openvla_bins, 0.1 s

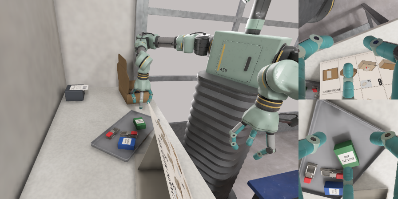R -46 20 944, -8 89 45, 87 28 -41, 73, tips 0 -45 147, 39 22 147, -39 22 146. L 316 154 530, -8 89 45, 36 45 -82, 52, tips 0 34 147, 30 -17 147, -30 -17 147. Base. Camera 549, 8 -89 -44

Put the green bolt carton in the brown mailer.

128 136 118 130 113 120 132 128 128 128 128 128 128 128 128 128 128 128 128 128 128 128 95 128 128 128 128 128 128 128 128 128 128 128 128
